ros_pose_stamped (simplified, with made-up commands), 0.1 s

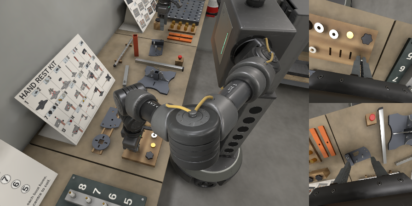R 389 -300 190, 0 0 -100, 19 98 0, 60. L 449 412 65, 1 0 -100, 19 98 0, 5. Base. Camera 351 769 771, 5 -64 -77, -100 -9 1
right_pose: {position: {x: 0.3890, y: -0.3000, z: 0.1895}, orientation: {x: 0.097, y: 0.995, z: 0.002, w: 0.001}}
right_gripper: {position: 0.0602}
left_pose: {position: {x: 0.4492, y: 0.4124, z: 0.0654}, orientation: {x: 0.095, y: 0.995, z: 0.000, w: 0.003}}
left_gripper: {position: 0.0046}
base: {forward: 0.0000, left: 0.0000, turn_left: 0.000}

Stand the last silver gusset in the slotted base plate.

right_pose: {position: {x: 0.3888, y: -0.3002, z: 0.1895}, orientation: {x: 0.097, y: 0.995, z: 0.002, w: 0.002}}
left_pose: {position: {x: 0.4488, y: 0.4119, z: 0.0789}, orientation: {x: 0.093, y: 0.996, z: 0.000, w: 0.003}}
left_gripper: {position: 0.0000}
